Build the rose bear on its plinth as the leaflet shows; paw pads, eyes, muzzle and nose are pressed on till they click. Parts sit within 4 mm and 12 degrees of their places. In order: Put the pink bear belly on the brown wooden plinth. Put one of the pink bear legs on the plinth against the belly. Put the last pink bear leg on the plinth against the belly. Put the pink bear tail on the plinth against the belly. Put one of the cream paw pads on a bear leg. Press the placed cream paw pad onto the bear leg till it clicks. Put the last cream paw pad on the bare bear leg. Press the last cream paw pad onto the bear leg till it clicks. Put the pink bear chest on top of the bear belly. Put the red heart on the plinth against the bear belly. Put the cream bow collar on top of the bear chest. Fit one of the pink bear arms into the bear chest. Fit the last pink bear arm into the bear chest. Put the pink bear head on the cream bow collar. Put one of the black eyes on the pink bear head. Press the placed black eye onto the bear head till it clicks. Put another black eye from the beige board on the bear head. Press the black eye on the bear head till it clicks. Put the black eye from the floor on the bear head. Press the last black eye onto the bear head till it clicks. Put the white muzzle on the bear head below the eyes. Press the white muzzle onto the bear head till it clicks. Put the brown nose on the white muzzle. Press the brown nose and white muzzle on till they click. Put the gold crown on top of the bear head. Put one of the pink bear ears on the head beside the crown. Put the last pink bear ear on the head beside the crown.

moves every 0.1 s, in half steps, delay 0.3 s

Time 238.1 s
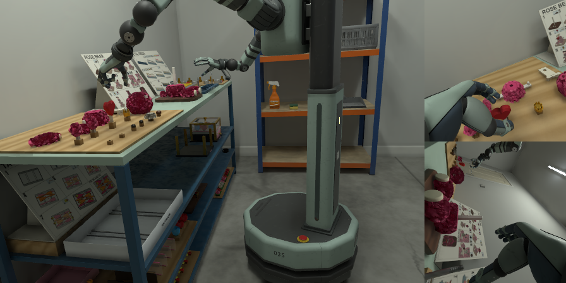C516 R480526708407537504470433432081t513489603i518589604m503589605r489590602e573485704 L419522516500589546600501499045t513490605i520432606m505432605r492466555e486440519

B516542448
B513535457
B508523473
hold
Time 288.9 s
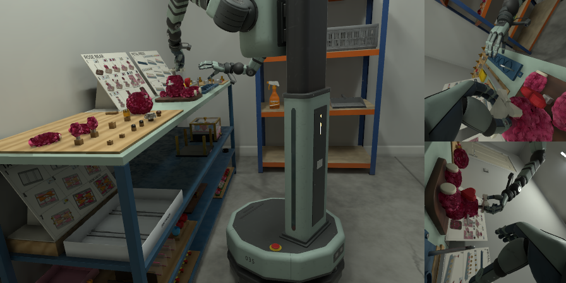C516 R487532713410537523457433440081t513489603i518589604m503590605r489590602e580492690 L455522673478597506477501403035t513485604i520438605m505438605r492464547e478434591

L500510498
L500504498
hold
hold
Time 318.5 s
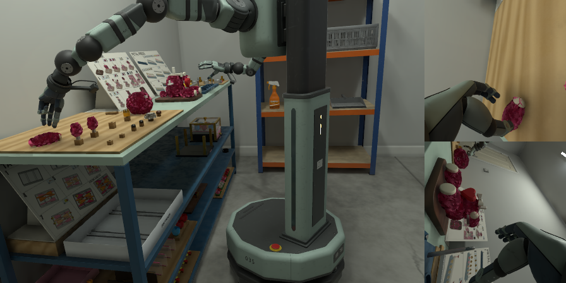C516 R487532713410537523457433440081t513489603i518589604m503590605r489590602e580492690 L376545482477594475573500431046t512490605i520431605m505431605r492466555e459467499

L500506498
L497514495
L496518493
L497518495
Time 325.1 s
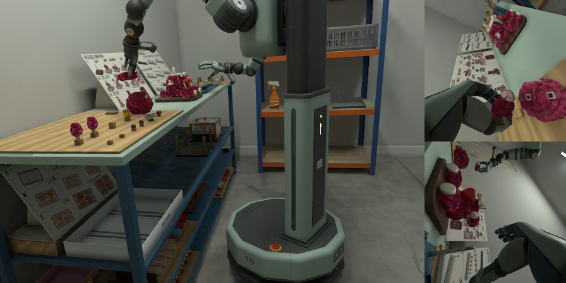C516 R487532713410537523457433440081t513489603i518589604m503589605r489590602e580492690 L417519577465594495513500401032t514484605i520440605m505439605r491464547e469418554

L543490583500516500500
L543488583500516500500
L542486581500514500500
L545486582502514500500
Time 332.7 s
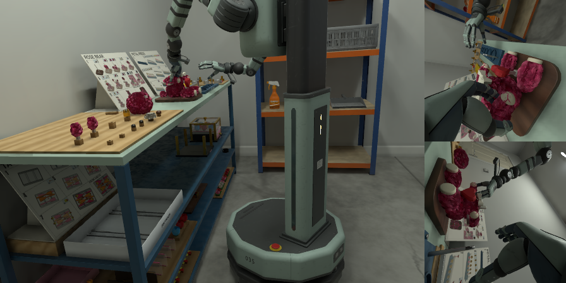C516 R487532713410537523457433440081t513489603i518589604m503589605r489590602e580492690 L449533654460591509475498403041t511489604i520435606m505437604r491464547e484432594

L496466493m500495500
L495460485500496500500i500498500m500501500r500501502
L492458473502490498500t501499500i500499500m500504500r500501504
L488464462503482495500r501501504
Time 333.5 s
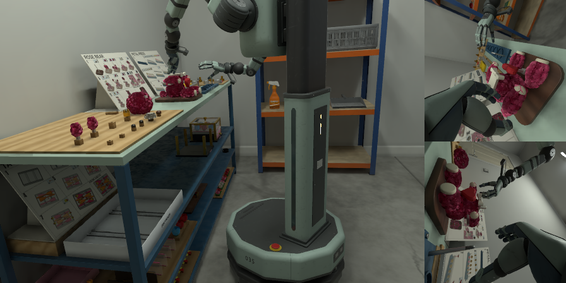C516 R487532713410537523457433440081t513489603i518589604m503590605r489590602e580492690 L447523649461592507482500402043t512488604i520433606m505433605r491465550e487423588

L481498453507468492500
L481502453505466493500
L483504452505466493500
L485506452505468493500
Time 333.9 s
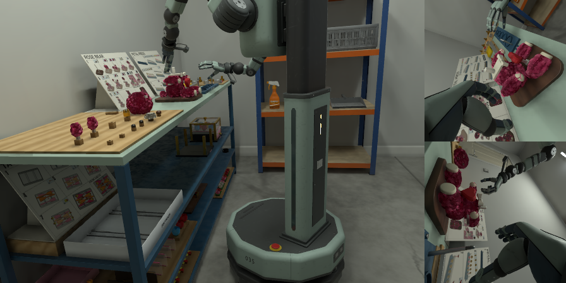C516 R487532713410537523457433440081t513489603i518589604m503590605r489590602e580492690 L443520639465594502506505400042t512488604i520433606m505433605r492466555e487419583

L484506454505468493500
L482504455505468495500
L481504453505468495500
L481504453507468492500
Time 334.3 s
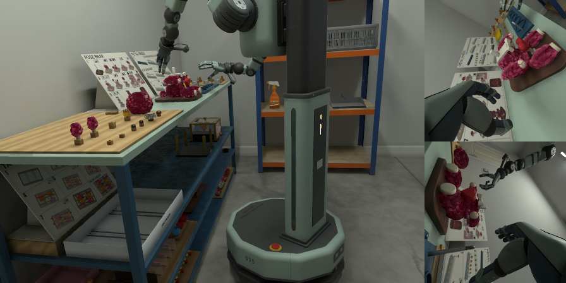C516 R487532713410537523457433440081t513489603i518589604m503589605r489590602e580492690 L440521629471596497532507405042t512488604i520433606m505434605r492467555e487417580

L480504453507468492500
L481506453505468493500
L482506455505468493500
L484504454505468493500
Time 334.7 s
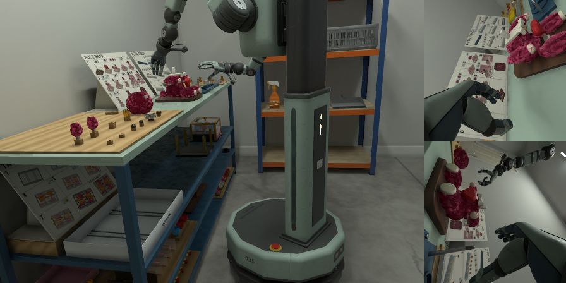C516 R487532713410537523457433440081t513489603i518589604m503589605r489590602e580492690 L436522619477597495554509417042t512488604i520433606m505434605r492467555e486416578

L484504454505468493500
L483504452505468495500
L485506450505466493500
L485508448505466493500
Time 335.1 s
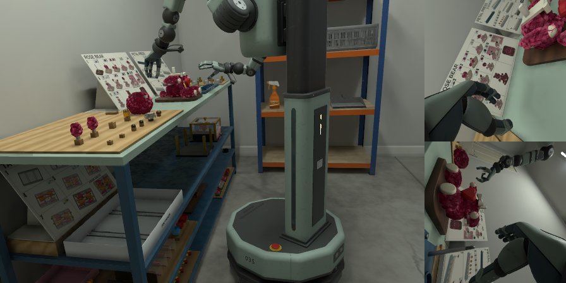C516 R487532713410537523457433440081t513489603i518589604m503589605r489590602e580492690 L432524609484598494574508433042t512488604i520433606m505434605r492467555e484416576

L482510447505468493500
L479512441507468492500
L476516436507468494500
L478516439505472495500
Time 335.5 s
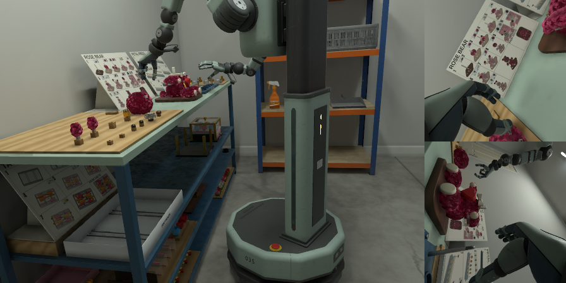C516 R487532713410537523457433440081t513489603i518589604m503589605r489590602e580492690 L429525599490599495589506455042t512488604i520433606m505434605r492467555e482416575

L483514449503476495500
L485512460503480495500
L490508472502486498500
L493506479502490498500
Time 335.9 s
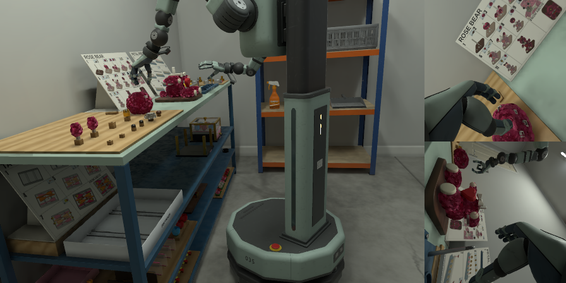C516 R487532713410537523457433440081t513489603i518589604m503589605r489590602e580492690 L424529586496600498597503477042t512488604i520433606m505434605r492467555e477418570

L494504483502492498500
L497502488
L499500494500498500500
hold
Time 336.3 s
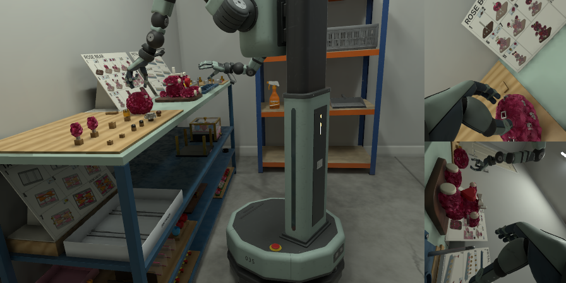C516 R487532713410537523457433440081t513489603i518589604m503589605r489590602e580492690 L422531580499600499599501489042t512488604i520433606m505434605r492467555e474419568

hold
hold
hold
L502500500
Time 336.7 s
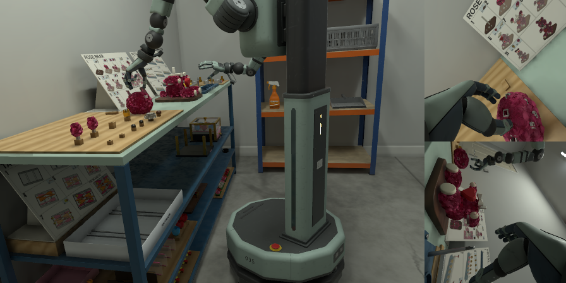C516 R487532713410537523457433440081t513489603i518589604m503589605r489590602e580492690 L421531578500600499600500491042t512488604i520433606m505434605r492467555e473419567

hold
L502500500
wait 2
L502498498
Lt500505501i500493499m500497500r500500501
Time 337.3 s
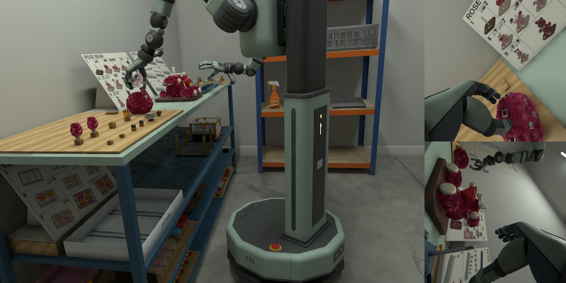C516 R487532713410537523457433440081t513489603i518589604m503589605r489590602e580492690 L421532579500600499600500491042t512488604i520433606m505434605r492467555e473419567

Lt500519500i499478496m500485499r500500511
Lt499532493i498465489m499471494r498478536
Lt499533488i498466486m498464489r497447540
Lt500526485i498478489m498470487r496424519
Lt501515489i499488492m499482490r500440498
hold
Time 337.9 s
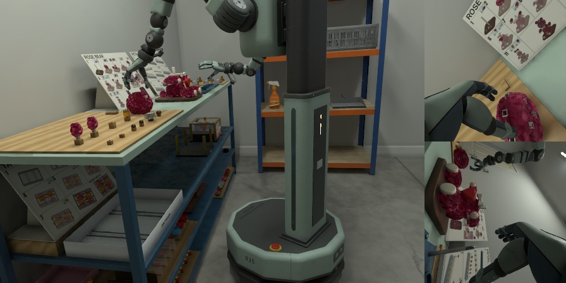C516 R487532713410537523457433440081t513489603i518589604m503589605r489590602e580492690 L421531579500600499600500491075t512504605i520414603m505420605r491466569e473419567

Lt501503497r501490494
L502502498m500499499
L502510498500498500500r500498499
L503520497500496500500
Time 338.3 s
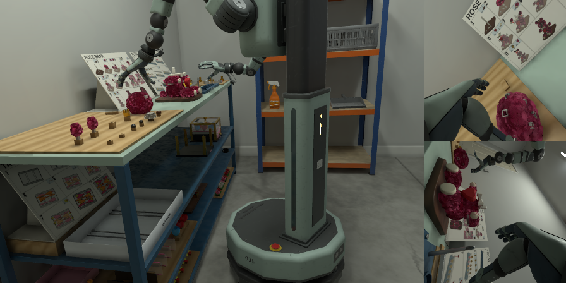C516 R487532713410537523457433440081t513489603i518589604m503590605r489590602e580492690 L421531579500600499600500491081t513530590i518391590m504390592r489393590e473419567

L503534495500494500500
L503542495500492502500
L502544498
L500542500
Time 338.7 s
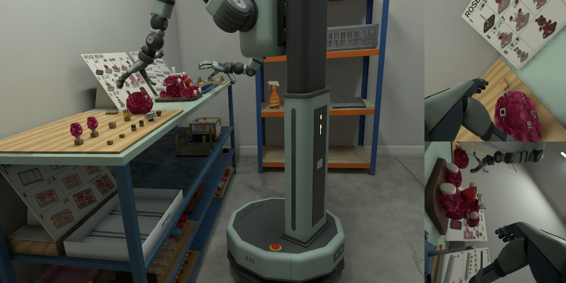C516 R487532713410537523457433440081t513489603i518589604m503589605r489590602e580492690 L422534579500600499600500493081t513531589i518390589m503389591r489389588e472421569

L502536498
L502526498
L502516498
L502510498
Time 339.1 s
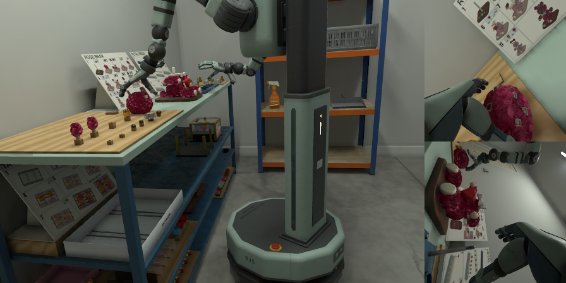C516 R487532713410537523457433440081t513489603i518589604m503590605r489590602e580492690 L422544578499600499600501496081t513531589i518390589m503389591r489389588e467429573

L502506498
hold
hold
hold
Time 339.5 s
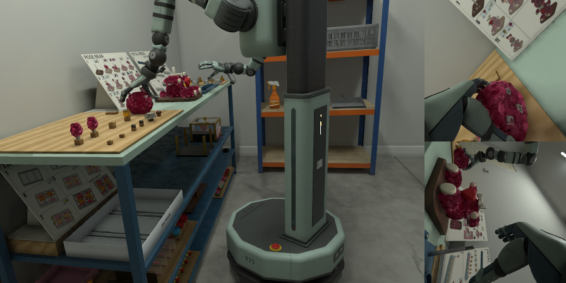C516 R487532713410537523457433440081t513489603i518589604m503589605r489590602e580492690 L422548578499600499600501496081t513531589i518390589m503389591r489389588e465433575

Lt500497503i500504503m500503503r500504503
Lt500495504i500505504m500505504r500505504
Lm500505504r500505504
Lt500497503i500504504m500505504r500504504
Lt500503498i500504504m500505504r500504504
Li500505504m500505504r500505504
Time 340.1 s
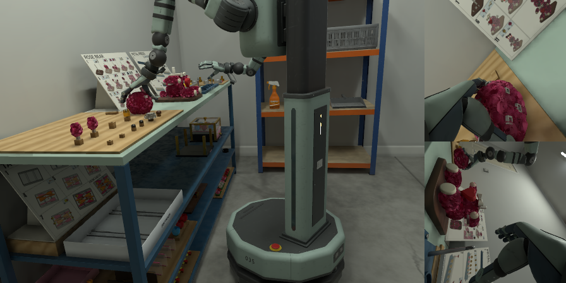C516 R487532713410537523457433440081t513489603i518589604m503589605r489590602e580492690 L422548578499600499600501496081t513529591i518393592m504392593r489392590e465433575

Li500507505m500505504r500506504
Li500501500m500505503r500506504
Lm500506503r500506504
Lm500506503r500506503
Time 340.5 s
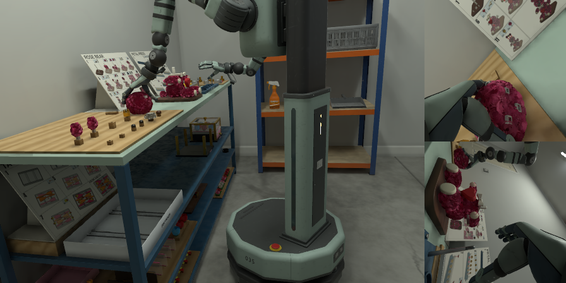C516 R487532713410537523457433440081t513489603i518589604m503590605r489590602e580492690 L422548578499600499600501496081t513529591i518397596m504398598r489397595e465433575

Lt500499500i500502501m500501500
Lt500496502i500505503m500501500
Lt499493505i500507504m500502500
Lt499493505i500506503m500504501
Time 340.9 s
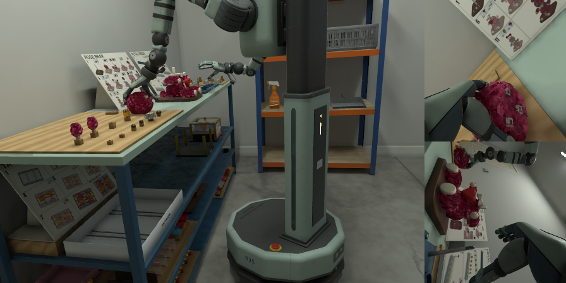C516 R487532713410537523457433440081t513489603i518589604m503590605r489590602e580492690 L422548578499600499600501496081t513531590i518398596m504402601r490404599e465433575

Li500506503m500505502r500501501
Lt500495503i499508504m500508503r500501500
Lt501497502i499509504m500508503
Lt501497502i499510504m500508503r500501501
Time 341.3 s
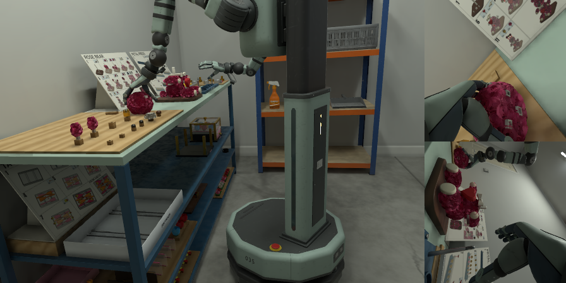C516 R487532713410537523457433440081t513489603i518589604m503589605r489590602e580492690 L422548578499600499600501496081t513525594i518402599m504403601r490406600e465433575

Lr500499500
hold
Lr500502501
L503498497
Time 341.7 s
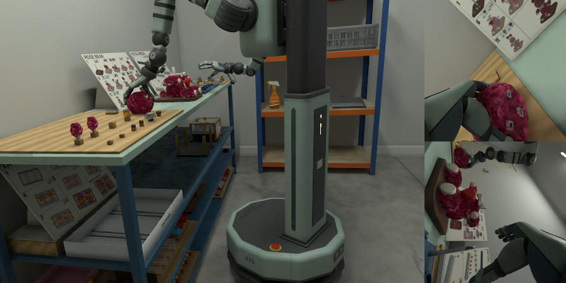C516 R487532713410537523457433440081t513489603i518589604m503589605r489590602e580492690 L422548578498600499600501496081t513521597i518404600m503406603r490407600e465433575

L504492499t498500499m500507501
L502480498
L502466498
L502466498t499500500m501506501r500502500
L502482498
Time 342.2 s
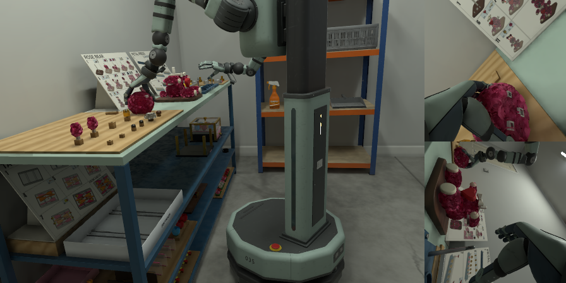C516 R487532713410537523457433440081t513489603i518589604m503589605r489590602e580492690 L422547578499600499600501496081t514520597i518406601m503407604r490408601e465432575

hold
Lr500503501
hold
L502484502500502500500
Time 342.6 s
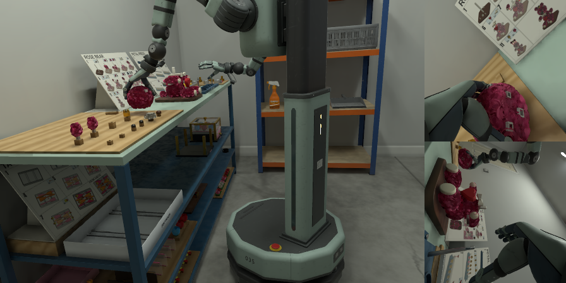C516 R487532713410537523457433440081t513489603i518589604m503589605r489590602e580492690 L422542578499600499600501496081t513521597i518406601m503407604r490410601e468427573

L505458511500506500500
L510444528500512500500
L515444550500522500500r500503501
L518446566500528500500
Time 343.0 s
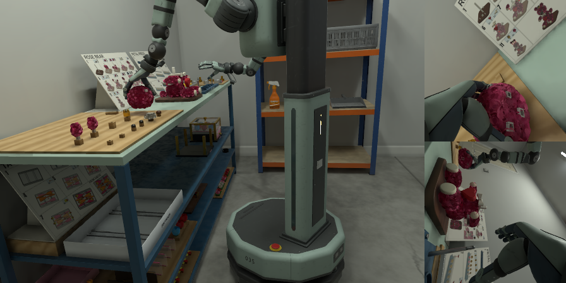C516 R487532713410537523457433440081t513489603i518589604m503589605r489590602e580492690 L422541578499600499600501496081t513521597i518406601m504407604r490411602e469426572

L520450571502530500500
L522452571502532500500
L522452571500532500500
L522452573500530502500r500504501
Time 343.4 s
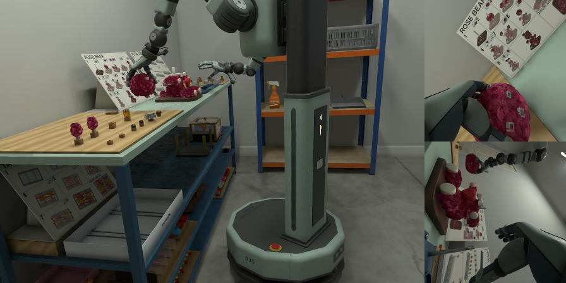C516 R487532713410537523457433440081t513489603i518589604m503589605r489590602e580492690 L425529589499600499598501481081t513521597i518406601m504407604r490411602e477418571

L522452571500530502500
L520452571500532500500
L522456571502532500500
L521460569502530500500
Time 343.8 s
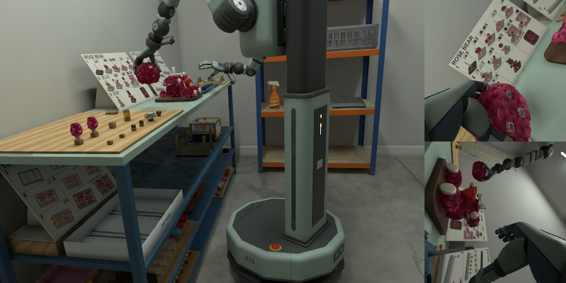C516 R487532713410537523457433440081t513489603i518589604m503589605r489590602e580492690 L429518605498600500591501458081t513521597i518407601m504408604r489411602e485412571

L524466571500530500500
L526472572502532500500
L526478572502532502500
L524480573500532502500
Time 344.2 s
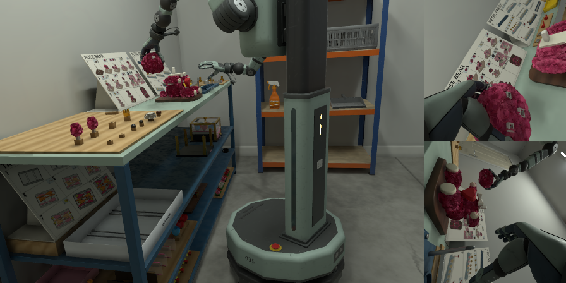C516 R487532713410537523457433440081t513489603i518589604m503589605r489590602e580492690 L434509622498600500578502437081t514521597i518407601m504408604r489412602e489410571

L525482574500532500500
L524484573502532500500
L524486571502532502500
L526488572502528502500
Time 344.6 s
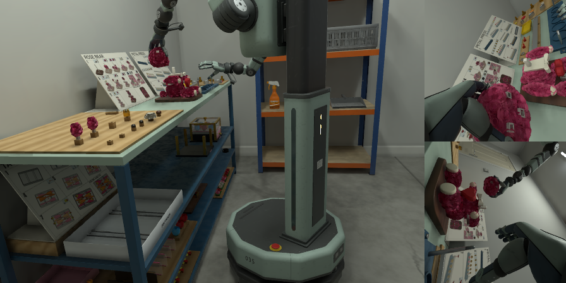C516 R487532713410537523457433440081t513489603i518589604m503589605r489590602e580492690 L439503638498600501560502420081t514521597i518407602m504408604r489412602e490412575

L526490574500520500500
L522494571500512500500
L518498564502506500500
L513502550
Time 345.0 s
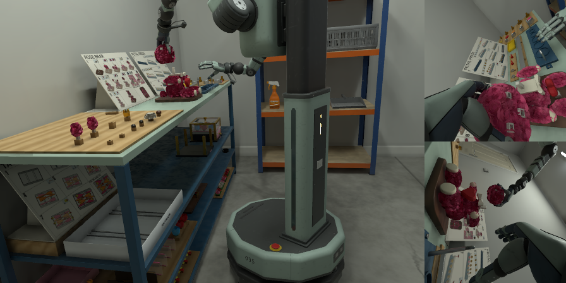C516 R487532713410537523457433440081t513489603i518589604m503589605r489590602e580492690 L444500655498600502539503408081t514521597i518407602m504408604r489412602e488416581

L508502535
L507502523
L506500517
L504498509
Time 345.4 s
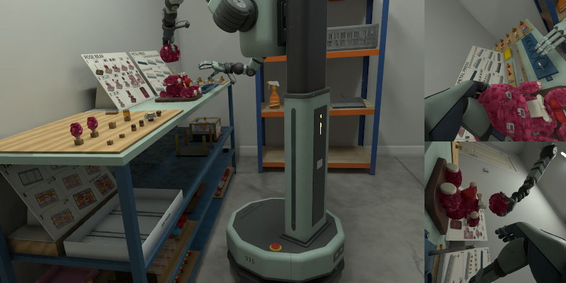C516 R487532713410537523457433440081t513489603i518589604m503589605r489590602e580492690 L448500670498600502534503406081t514521597i518407602m504408604r489412602e488423589

L502500502
hold
L499498496
hold
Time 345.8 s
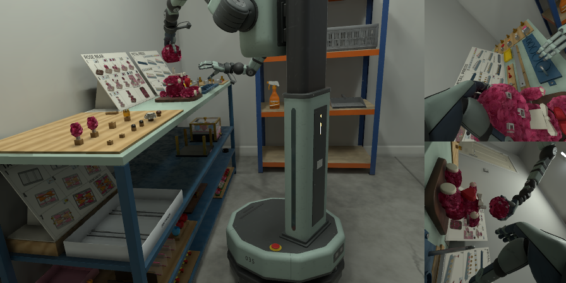C516 R487532713410537523457433440081t513489603i518589604m503589605r489590602e580491690 L449501675498600502534503406081t514521597i518407602m504408604r489412602e489425592

hold
hold
L499498494
Lt498499501i500504502m501505501r501502501
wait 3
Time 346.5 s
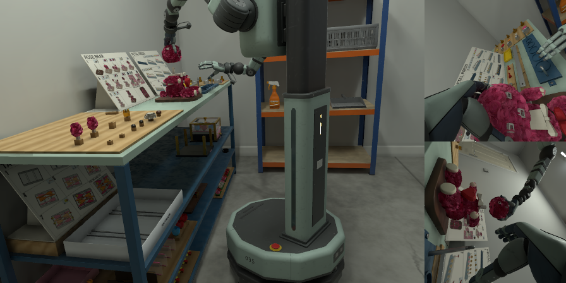C516 R487532713410537523457433440081t513489603i518589604m503589605r489590602e580492690 L449501675498600502534503406081t514521597i518407602m504408604r489412602e488426592

L502504502499498506500
L503510503498496511500
L505512503
L504514501500500502500
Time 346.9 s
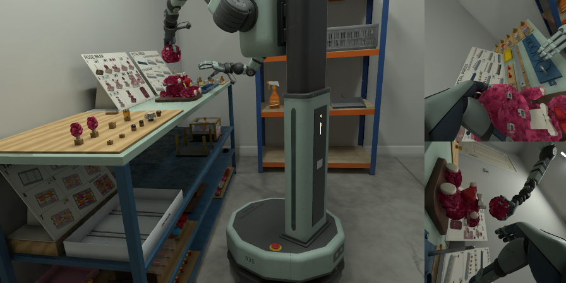C516 R487532713410537523457433440081t513489603i518589604m503589605r489590602e580492690 L449501675498600502534503406081t513521597i518407602m504409604r490412603e488426591

L500514498
L499512494
L501506496
hold
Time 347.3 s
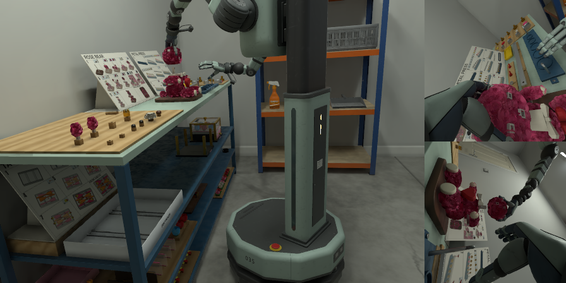C516 R487532713410537523457433440081t513489603i518589604m503589605r489590602e580492690 L450504676493600501535504407081t513521597i518407602m504409604r490412603e491427594

hold
hold
L499502496
L499504494502498500500t500499500i498504501m500505501r500501500
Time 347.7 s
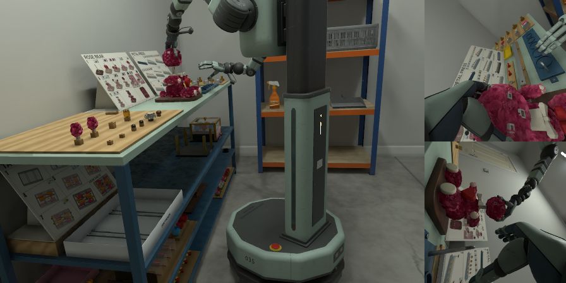C516 R487532713410537523457433440081t513489603i518589604m503590605r489590602e580491690 L450506676493600502535504407081t513521597i518407602m504409604r490412603e491427594

L499504494
L499504496
L499506496
L499508496
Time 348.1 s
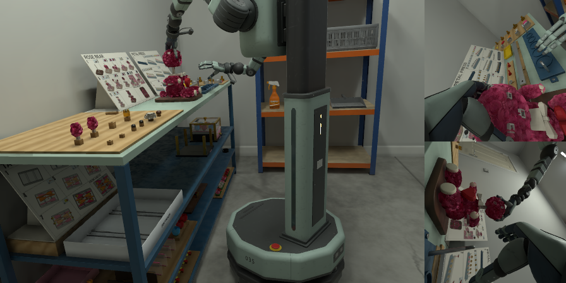C516 R487532713410537523457433440081t513489603i518589604m503589605r489590602e580491690 L450507676493600502536504407081t513521597i518407602m504409604r490412603e490428594

L501510496
L503510497
hold
L501500496
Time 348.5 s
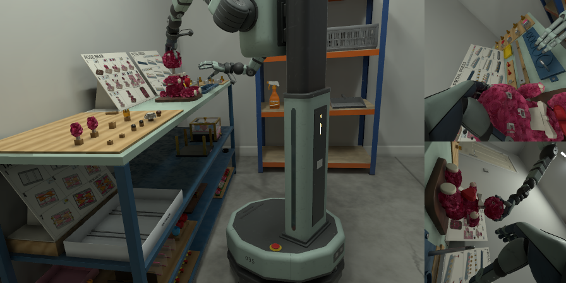C516 R487532713410537523457433440081t513489603i518589604m503589605r489590602e580492690 L449508676493600502536505407081t514521597i517407602m503409604r490412602e490428595

hold
hold
L500504498500502498500t498499500i500504501r500503501
L500508498
L497512497500500498500
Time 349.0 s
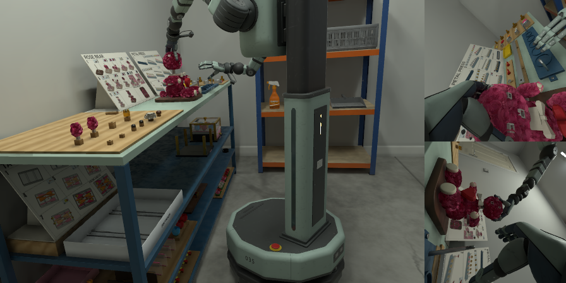C516 R487532713410537523457433440081t513489603i518589604m503589605r489590602e580491690 L450510676493600502536505407081t514521597i517407602m503408604r490411602e490429595

L499514496
L502512498
L502510498
L501508496
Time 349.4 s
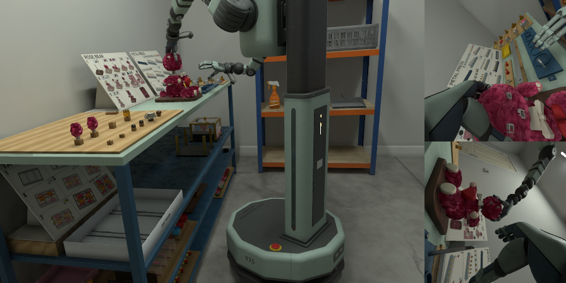C516 R487532713410537523457433440081t513489603i518589604m503589605r489590602e580491690 L449512676494600502535504407081t513521597i518408602m503408604r489412603e489430596

L501508496
L499506496
L499502496
hold
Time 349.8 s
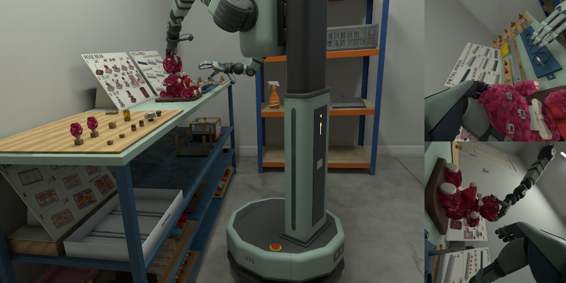C516 R487532713410537523457433440081t513489603i518589604m503589605r489590602e580491690 L449514676495600502536504407081t513521596i518408602m503409604r489412603e488432596

hold
L499500496
L500502498
hold
Lt499499501i499503501r500501500
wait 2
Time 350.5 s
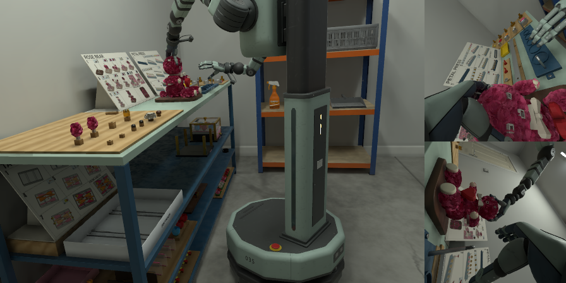C516 R487532713410537523457433440081t513489603i518589604m503589605r489590602e580492690 L449515676494600502536504407081t513521596i518408602m503409604r489412603e488432597

Lt499499500i500501500m500502500
Lt500500499i501500500m500499500r500500501
Lt498501499i500499500r500499500
Lt499502499i500499500m500499500
Lt500502499i499499499m500499499r500499499
Lt500502499i500499499r500499499
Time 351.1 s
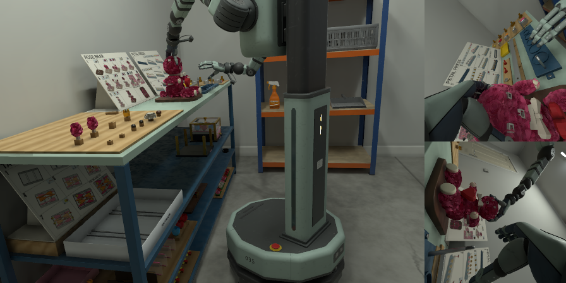C516 R487532713410537523457433440081t513489603i518589604m503589605r489590602e580492690 L449515676495600502536504407081t514521596i518407601m503407604r489411603e488432597

L499500496t500506495i500495496m500495496r500495497
Lt500508492i500489493m500488492r500491494
Lt501508491i500486490m500485489r500482488
Lt503507491m500488491
Lt503503495m500493494
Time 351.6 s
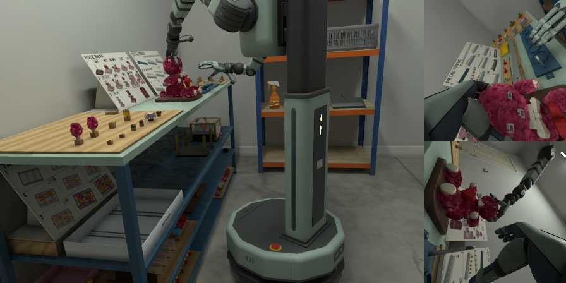C516 R487532713410537523457433440081t513489603i518589604m503589605r489590602e580492690 L449516676495600502536504407081t512525595i518403599m503404602r489408601e488432597

Lr500495496
L502494498i500499499
L502486498r500498498
L500474498t502502498
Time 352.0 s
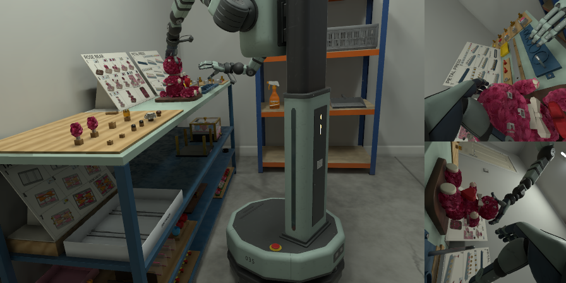C516 R487532713410537523457433440081t513489603i518589604m503590605r489590602e580492690 L449516676495600502536504407081t513531588i518391590m503390591r489392590e488432597

L500462498t500501499
L501452494t499501500
L499446484502502500500
L494454464500504500500t499500501
